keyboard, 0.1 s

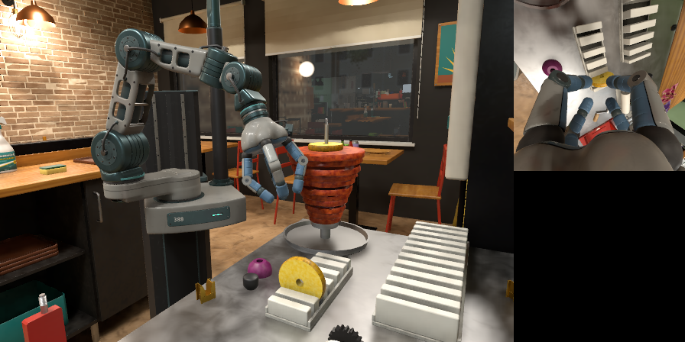R 48 175 695, 31 89 -33, -4 -33 -94, 41, tips 0 -30 158, 30 0 158, 0 30 157, -30 0 157. Base. Camera 382, 0 19 98, 100 3 0

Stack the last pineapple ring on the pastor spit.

> f13 s21 k3 q1 j5
